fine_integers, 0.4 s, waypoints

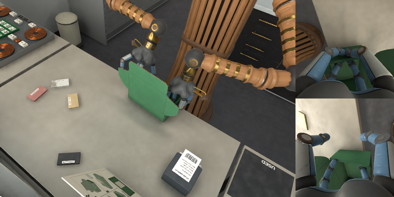R 579 -152 78, 46 -11 -88, -38 87 -31, 120, tips 0 -74 179, 73 0 179, 11 66 178, -62 4 178. L 596 118 58, 18 0 -98, 78 61 14, 7, tips 0 11 175, 9 0 175, -7 -16 177, -17 -4 177. Base. Camera 1225 289 871, -56 -29 -78, -57 82 10
57913,-15224,7790,-6284,26161,-3084,12001,0,-7393,17875,7341,22,17857,1087,6568,17786,-6151,403,17813,59628,11802,5752,13242,26708,1208,677,0,1079,17534,924,32,17519,-737,-1557,17710,-1721,-433,17686,0,0,0

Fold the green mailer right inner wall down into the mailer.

57982,-14871,8371,-6335,26179,-3115,12010,0,-7193,17875,7141,22,17857,300,6756,17899,-7249,5,17860,59700,12088,5381,13345,26740,1325,0,0,-402,16538,-1370,-7,15898,-47,1285,15821,1050,-6,15847,12,11,-2
